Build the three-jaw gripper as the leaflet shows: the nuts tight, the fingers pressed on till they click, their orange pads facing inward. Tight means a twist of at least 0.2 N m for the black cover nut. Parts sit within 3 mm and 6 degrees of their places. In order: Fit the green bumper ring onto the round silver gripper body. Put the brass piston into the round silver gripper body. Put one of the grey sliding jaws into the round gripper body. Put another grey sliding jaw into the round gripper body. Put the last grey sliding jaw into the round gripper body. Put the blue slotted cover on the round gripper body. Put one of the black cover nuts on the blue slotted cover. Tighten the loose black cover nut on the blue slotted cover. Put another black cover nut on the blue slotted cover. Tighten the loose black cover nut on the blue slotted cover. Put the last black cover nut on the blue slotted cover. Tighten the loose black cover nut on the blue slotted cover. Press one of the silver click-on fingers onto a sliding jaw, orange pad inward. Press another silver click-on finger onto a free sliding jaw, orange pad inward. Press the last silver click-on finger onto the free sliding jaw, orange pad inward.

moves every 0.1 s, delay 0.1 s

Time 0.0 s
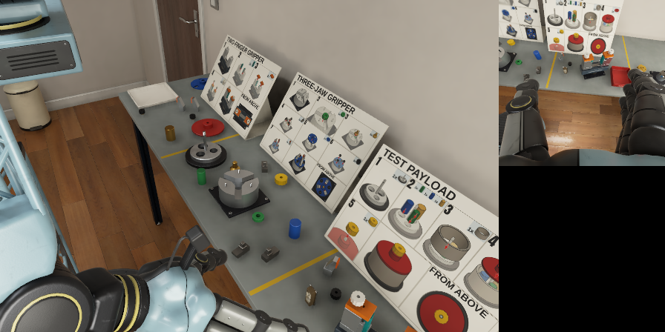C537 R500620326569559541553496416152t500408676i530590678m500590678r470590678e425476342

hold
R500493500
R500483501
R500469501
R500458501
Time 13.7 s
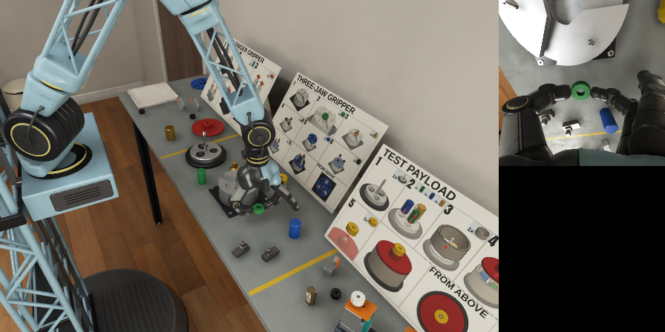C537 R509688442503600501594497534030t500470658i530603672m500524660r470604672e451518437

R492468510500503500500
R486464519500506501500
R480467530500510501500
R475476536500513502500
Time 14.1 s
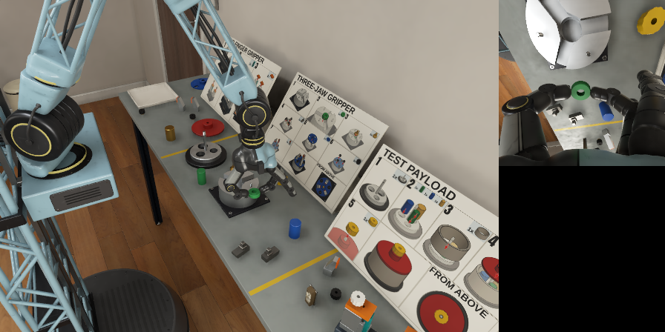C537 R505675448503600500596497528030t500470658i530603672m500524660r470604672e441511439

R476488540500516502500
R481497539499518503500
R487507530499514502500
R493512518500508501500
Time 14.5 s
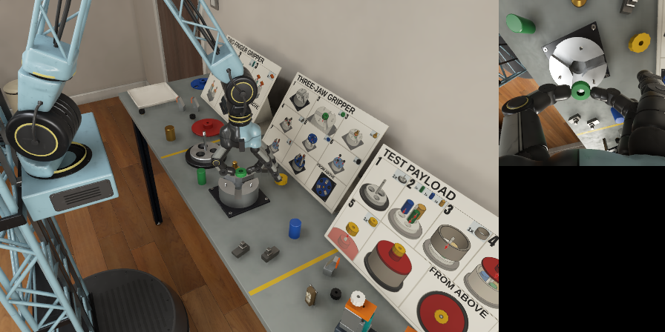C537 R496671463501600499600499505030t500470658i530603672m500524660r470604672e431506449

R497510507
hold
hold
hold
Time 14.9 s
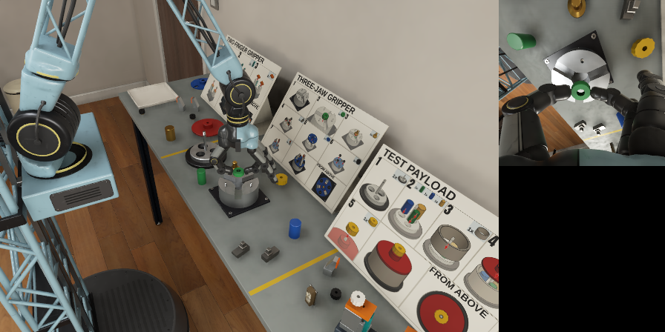C537 R494674466501600499600499501030t500470658i530603672m500524660r470604672e433507453

hold
hold
hold
R500507500
R500513500
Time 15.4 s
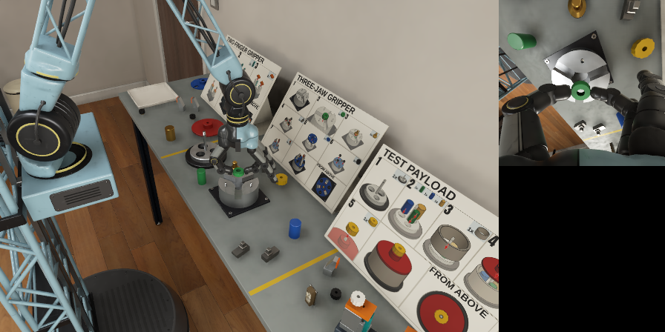C537 R494674466501600499600499501030t500470658i530603672m500524660r470604672e433507453

R500517500
R500514500
R500509500
R500503500501500500500
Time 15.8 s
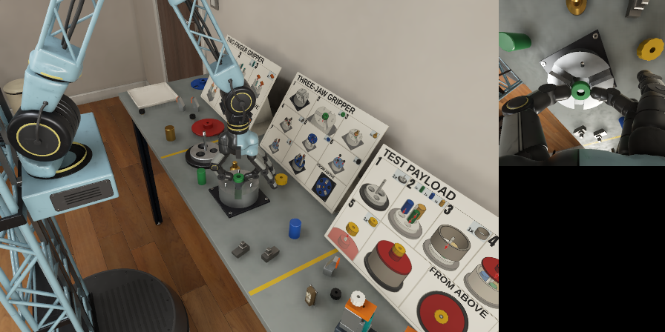C537 R494680466500600499600500501030t500470658i530603672m500524660r470604672e438510454

hold
hold
hold
hold
hold
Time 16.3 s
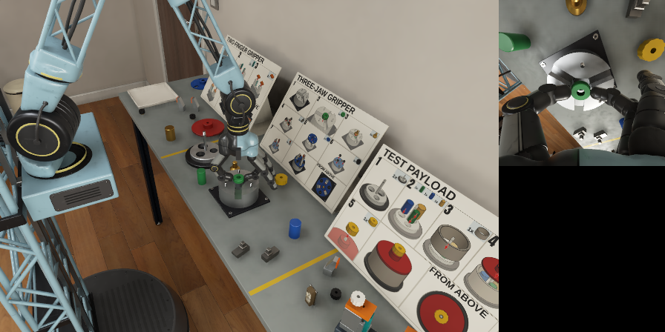C537 R494680466500600500600500501030t500470658i530603672m500524660r470604672e439510453

R500502500499500500500
R499504501
R499505501
R500505500
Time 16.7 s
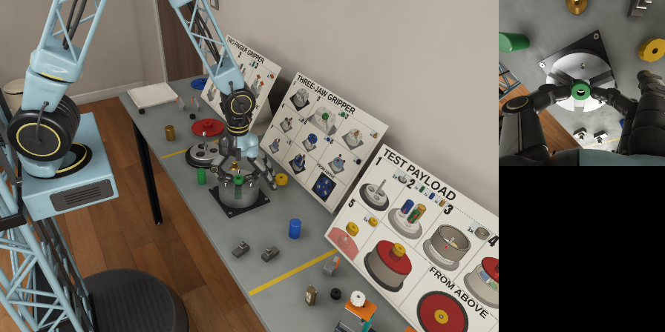C537 R494682467500600499600500501030t500470658i530603672m500524660r470604672e440511454

R500503500
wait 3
Rt500501500m500498500
Rt500500501m500499500
Rt500499500m500501500
hold
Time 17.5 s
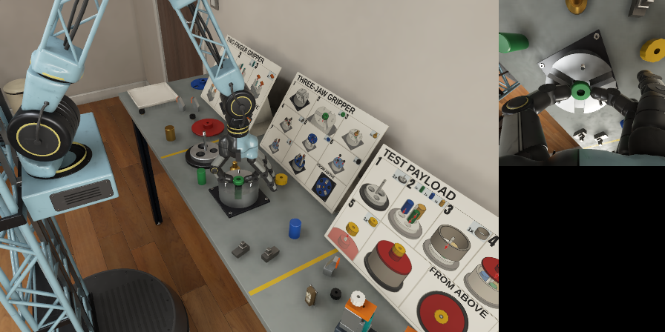C537 R494682466500600499600500501031t500470657i530603672m500525660r470604672e441511455

Rt500498500m500501500
Rt500498500m500502500
Rt500494501i500501499m500506500r500501499
Rt500493501i500511493m500509500r500511493
Rt500493502i500515490m500509501r500515490
Rt500494501i500516489m500507501r500514490
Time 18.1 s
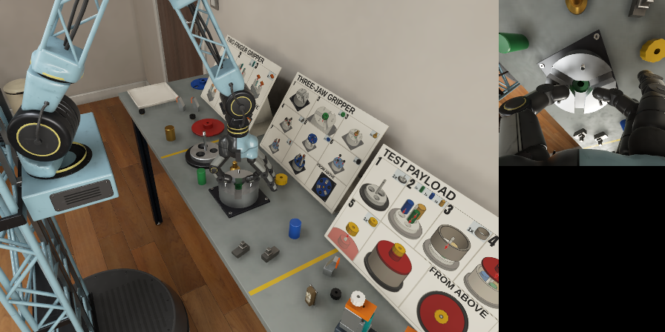C537 R494682466500600499600500501040t500466657i530606670m500530659r470606671e441511455

Rt500497501i500512490m500503501r500512490
Rt500499501i500507494m500499500r500507494
Rt500503501i500499501m500495499r500501499
Ri500493505r500494505
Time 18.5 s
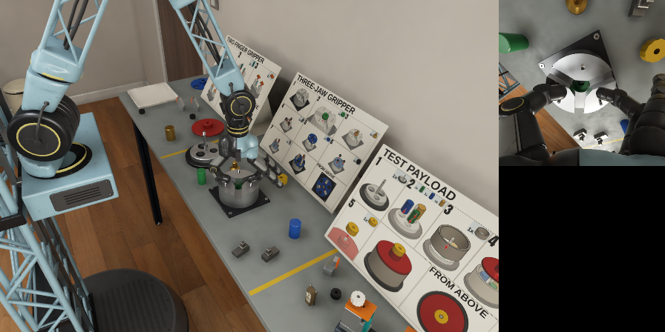C537 R494682466500600499600500501048t500463658i530623658m500534659r470623659e441511455

Rt500503500i500492506r500493506
Rt500502499i500492506m500497500r500492506
Rt500501500i500507495m500503501r500506495
Rt500500501
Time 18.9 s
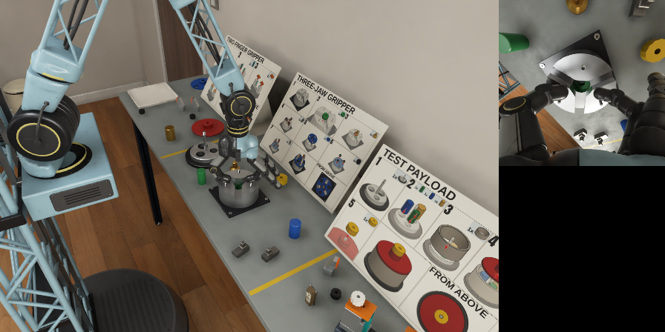C537 R494682466500600499600500501040t500465657i530615664m500529659r470616664e441511455

Ri500508493m500503501r500508493
R500495500m500502501
R500485500
R500477500i500501499
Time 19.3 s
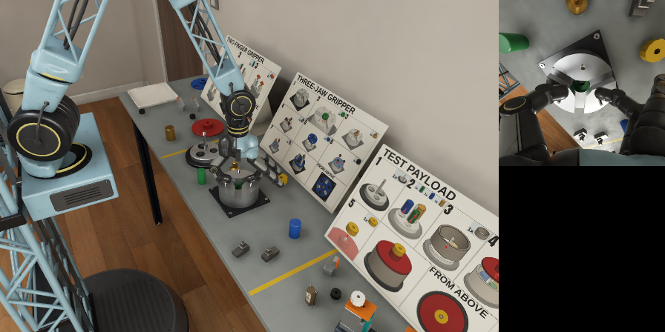C537 R494682467500600499600500501043t500465658i530624658m500532660r470624658e440511454

R500476500
R500483500
R501492500
hold
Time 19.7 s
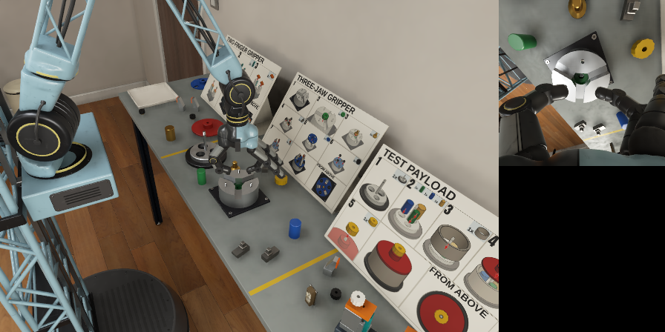C537 R494673467501600499600499501044t500465658i530625657m500533660r470624657e433507453

hold
R500500500
Rt500498502m500502502
Rt500488511m500514512
Rt500465520m500535519
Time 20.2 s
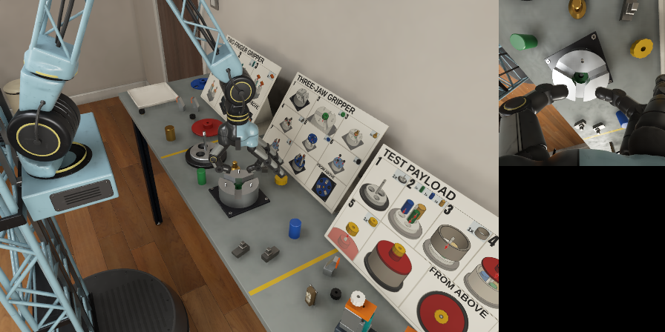C537 R494673467500600499600500501045t500465659i530625657m500533660r470624657e432507453

Rt500454516m500543515
Rt500460507m500536506
hold
Rt500490499
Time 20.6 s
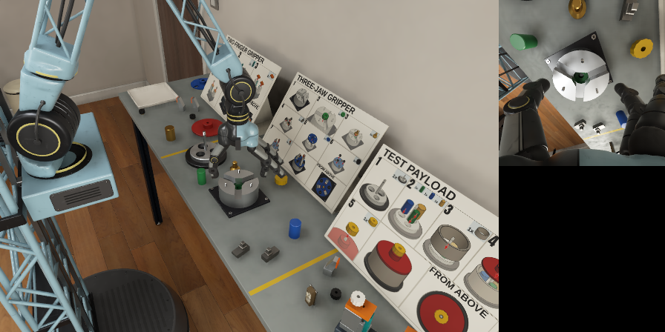C537 R494673467500600499600500501134t500421679i530625657m500578680r470624657e432507453

Rm500507499
Rt500497499m500505499
R499497503501500500500t500500498m500497499
R499491509504501500500t500504499m500491500
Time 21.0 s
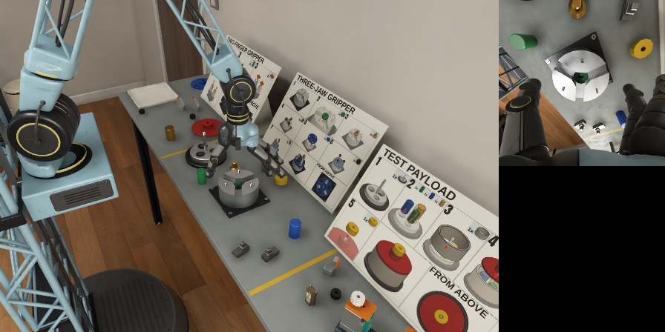C537 R494673467500600499600500501152t500411677i530625657m500590678r470624657e432507453

R497489519508502500500t500507499m500489500
R496493531514502500500t500509499m500490499
R495500539517502500500t500509499m500490499
R495505541518503500500t500508500m500490500
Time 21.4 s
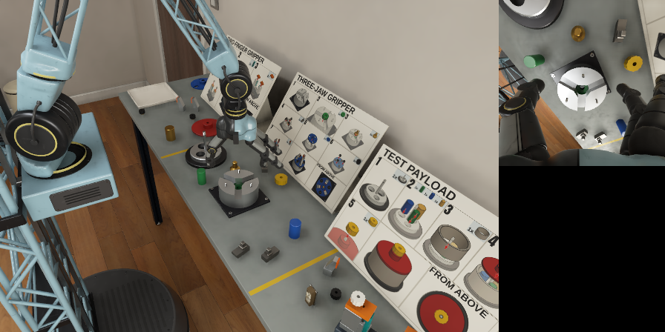C537 R493669477501599513600500499132t500420676i530625657m500575678r470625657e430505449

R494510541518503500500t500507500m500490500
R494514540518502499500t500507500m500489500
R496517534516502499500t500507499m500489500
R497516522511502500500t500508499m500489500
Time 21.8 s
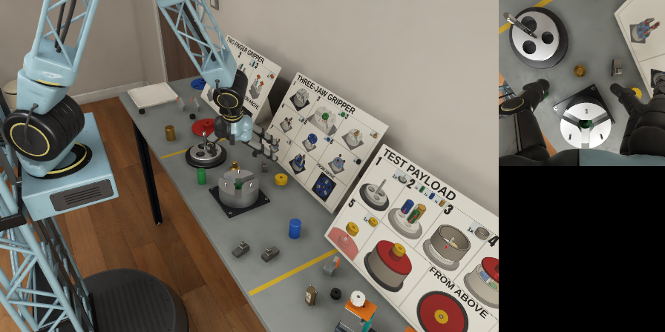C537 R491674494502594535600500496110t500428676i530625657m500562678r470624657e437509440

R498513512506501500500t500508499m500489500
R499507505t500509500m500488500
Rt500509500m500488500
Rt500510500m500488500
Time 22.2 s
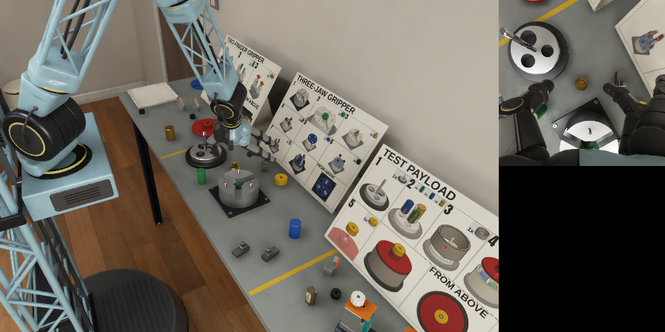C537 R490678499502591541600500495088t500437676i530625657m500548678r470624657e446515432

Rt500510500m500489500
Rt500509500m500489500
Rt500509500m500488500
Rt500510500m500488500
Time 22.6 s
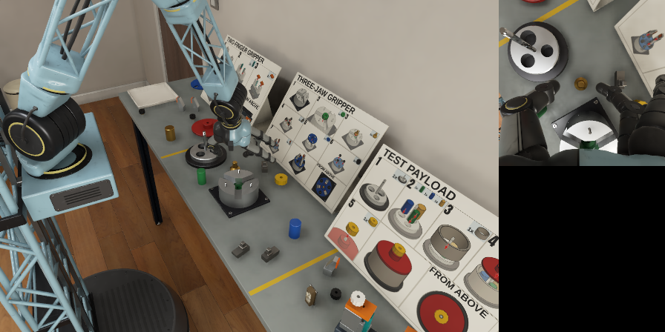C537 R490678499502591542600500495066t500447676i530625657m500537678r470624657e446515431

Rt500511500m500495500
Rt500512500m500496500
Rt500512500
Rt500512500
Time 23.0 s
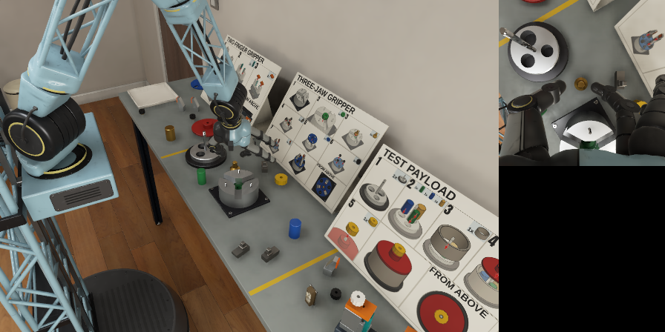C537 R490678499502591542600500495043t500460676i530625657m500526678r470624657e446515431

Rt500504500
Rt500502499i500497503m500494498r500497502
Rt500501500i500500501m500499500r500501500
Rt500505500m500501500r500501499
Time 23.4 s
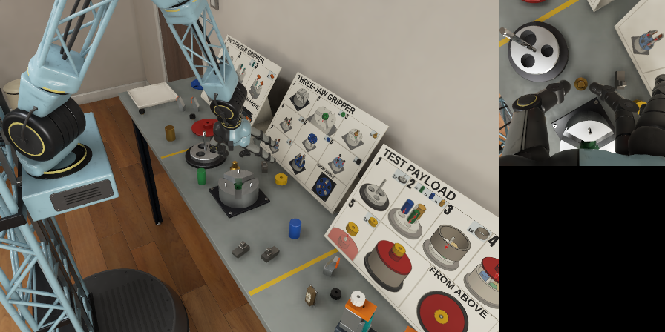C537 R490678499502591542600500495032t500467675i530624658m500523677r470623658e446515431

Rt500504500i500501499m500503501
Rt500504500
Rt500501499i500500499m500496499r500499501
R500506500t500501500i500502498m500500501r500501500
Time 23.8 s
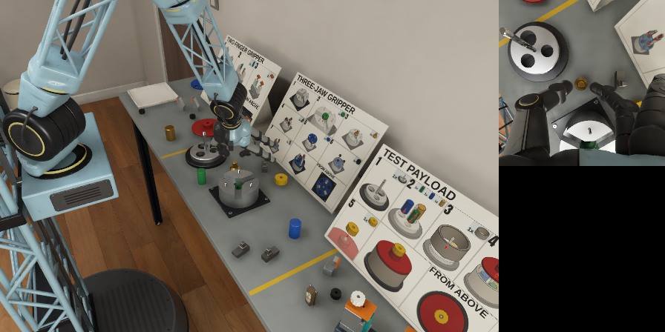C537 R490678499502591542600500495030t500471675i530623659m500525678r470624657e446515431

R500513500501500500500t500502500m500496499r500500501
R501518500t500499501m500502501r500501500
R501518500t500501500i500505496m500502500
R500515500
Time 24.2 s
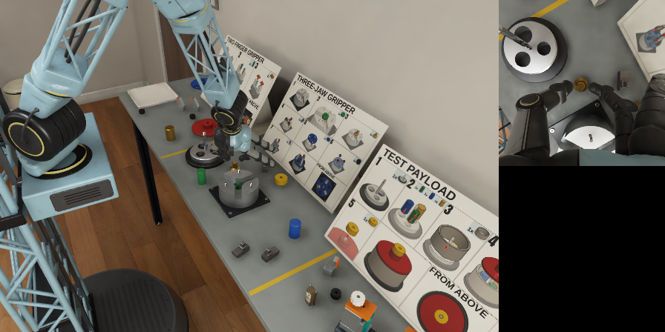C537 R490683499502590543600500495027t500472675i530621660m500523678r470625657e451519428

R500512500t500501500i500502498
R500507500
hold
hold
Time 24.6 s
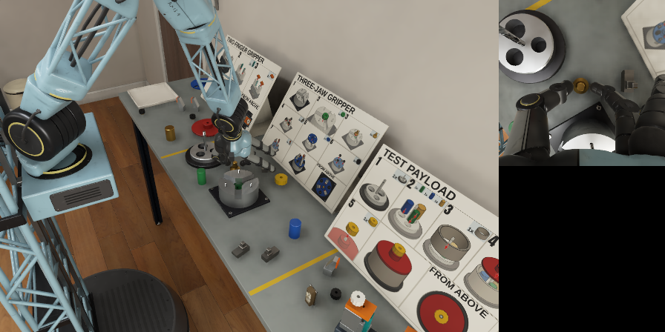C537 R490688499502590543600500495029t500473676i530624657m500525678r470625657e456523427

hold
Rt500503500m500496500
Rt500504500m500495500
Rt500504500
Rt500504500m500495500
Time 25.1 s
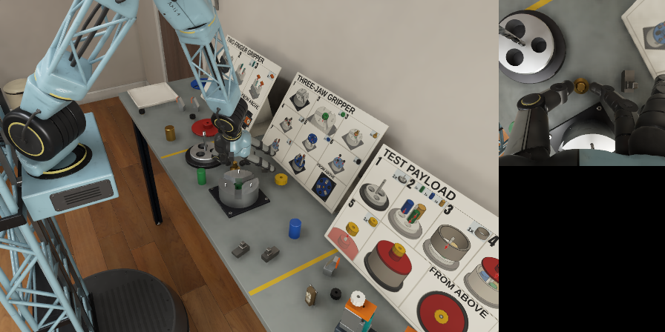C537 R490688499502590543600500495024t500475676i530624657m500522678r470625657e456523427

Rt500504500m500495500
Rt500504500m500495500
Rt500504500m500495500
Rt500499500m500495500
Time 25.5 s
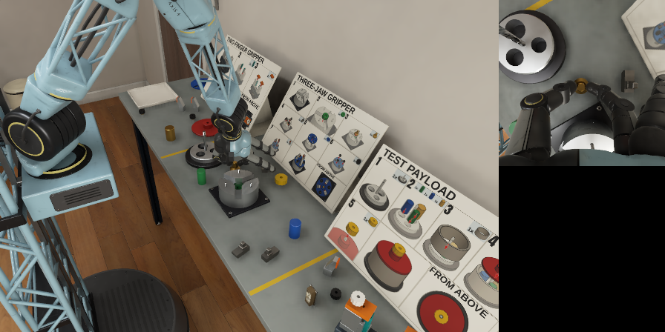C537 R490688499502590543600500495014t500479676i530624657m500517678r470625657e456523427

Rt500502499m500495498r500499501
Rt500508497i500495504m500488494r500494506
Rt500513495i500493506m500482491r500493506
Rt500514495i500492506m500482492r500493506
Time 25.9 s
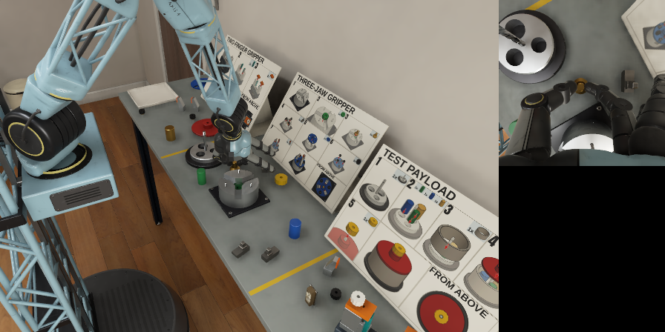C537 R490688499502590543600500495011t500479676i530623658m500514678r470623658e456523427

Ri500492506r500492506
Ri500492506r500492506
Ri500492505m500482492r500492506
Ri500492505r500492505
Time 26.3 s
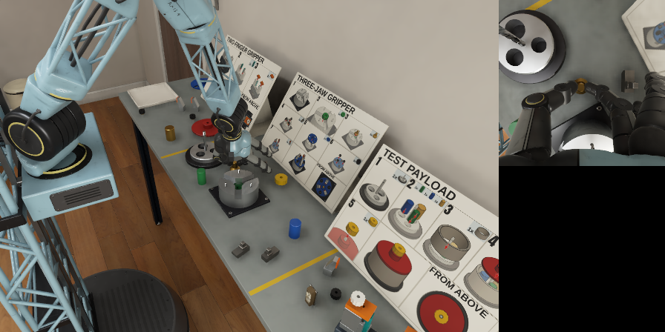C537 R490688499502590543600500495010t500481675i530612667m500514677r470612667e456523427

Ri500492505r500493505
R500493499i500492505r500495503
R500484499i500492505r500496502
R500479500i500494503r500500499
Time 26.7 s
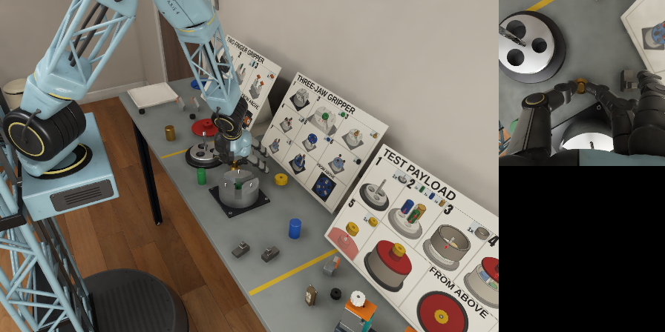C537 R490686499502590543600500495010t500481675i530602673m500514677r470604672e456522427

R500479500r500498501
R500486500r500496502
Ri500498501r500494503
hold
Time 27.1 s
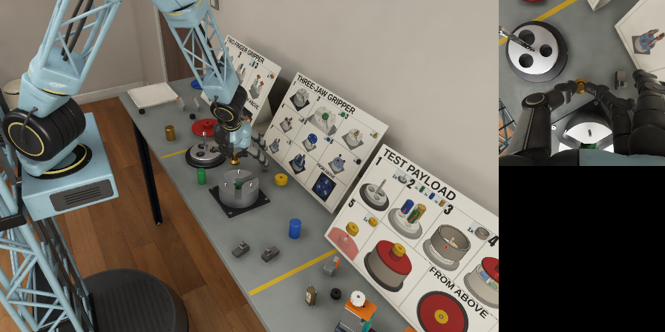C537 R490680499502590542600500494010t500481675i530597675m500514677r470602673e448516429

hold
R500499500i500498500r500497501
hold
R500499500
R501492501
R501481502
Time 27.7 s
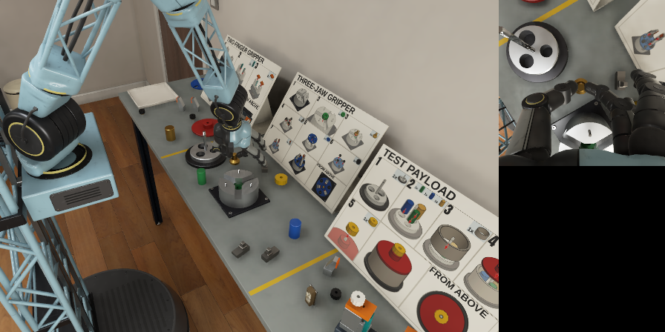C537 R490679499502590543600500495010t500481675i530594676m500514677r470596676e448516429

R502468503
R501457503500501500500
R499449502
R495447499500502500500
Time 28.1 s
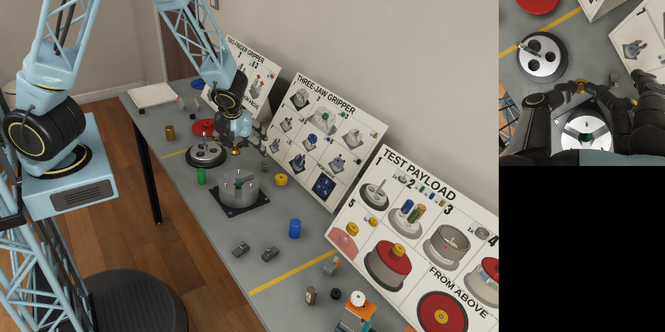C537 R491668500503590543600500494010t500481675i530594676m500514677r470595676e436509434

R488452493500503500500
R481459486500504501500
R476472475500505501500
R476489464500507501500
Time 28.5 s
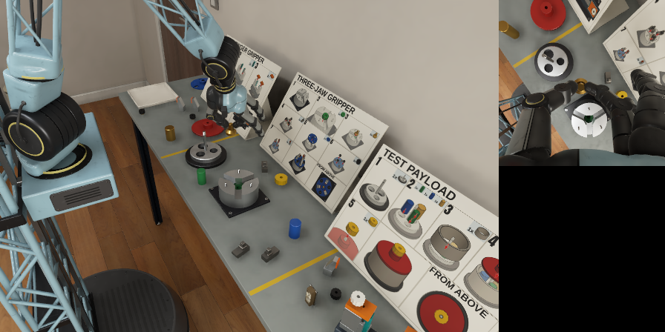C537 R488649498505590542600499491010t500481675i530594676m500514677r470595676e412499439

R482509457500508501500
R493523455500509501500
R505531458500508500500
R515534462500507500500
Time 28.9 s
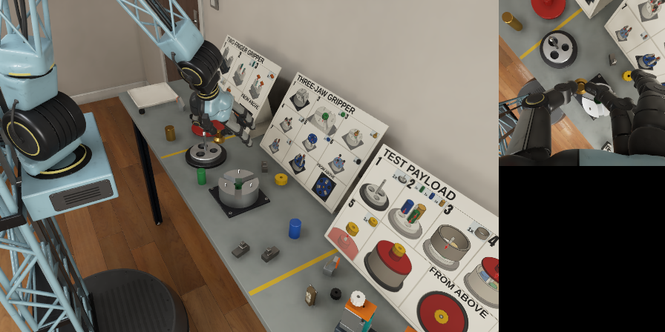C537 R480648481510590542598500479010t500481675i530594676m500514677r470595676e401496439

R523535469500506500500
R527534474499505500500
R525530483499504500500
R519523492
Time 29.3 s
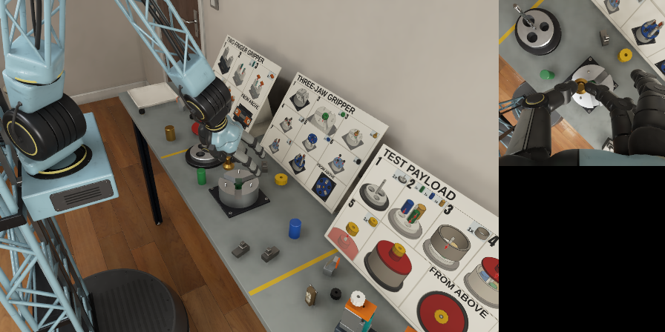C537 R488663468513590541595500470010t500481675i530594676m500514677r470595676e420502428

R513514497
hold
R501500500
hold
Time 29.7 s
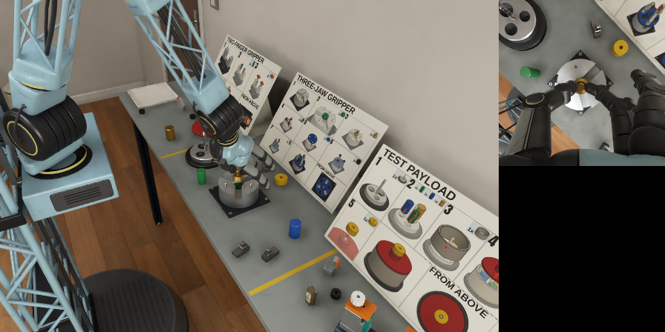C537 R494670465513590541595500469010t500481675i530594676m500514677r470595676e429507423

hold
hold
hold
hold
R501503501
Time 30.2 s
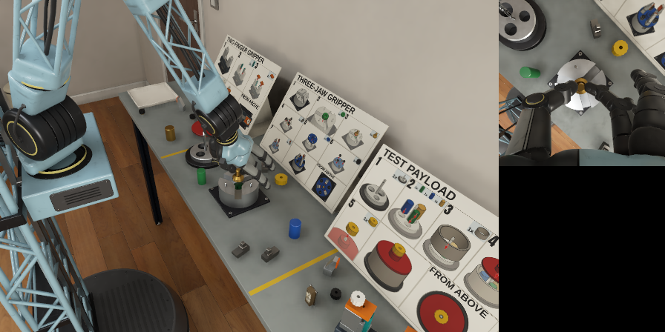C537 R494670465514590540595500468010t500481675i530594676m500514677r470595676e429506423

R501506501
R501508501
R500507500
R500507500
